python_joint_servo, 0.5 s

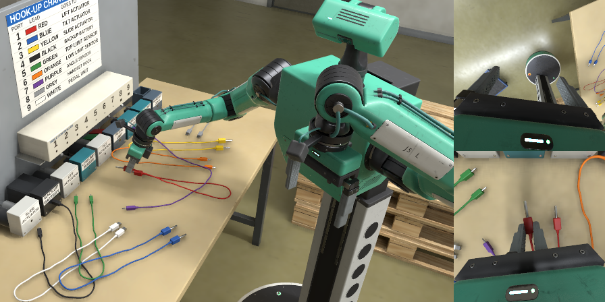R joints -24 47 21 117 35 -88 52, 395 -572 877, 23 -25 -94, -73 -68 0, 15. L joints 130 52 -94 95 119 -115 48, 504 318 1404, 0 0 -100, 0 -100 0, 110. Torso joints 717. Base. Camera 1088 761 1968, -54 -63 -56, -79 60 8
right.servo_j([-0.412, 0.814, 0.371, 2.046, 0.613, -1.531, 0.913])
right.gripper.move(0.015)
left.servo_j([2.276, 0.911, -1.633, 1.653, 2.073, -2.014, 0.844])
left.gripper.move(0.110)
torso.move(0.717)
base.move(0.000, 0.000, 0.000)

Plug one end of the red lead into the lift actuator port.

right.servo_j([0.034, 0.815, 0.059, 1.836, 0.531, -1.654, 1.058])
right.gripper.move(0.000)
left.servo_j([2.277, 0.912, -1.633, 1.655, 2.074, -2.014, 0.845])
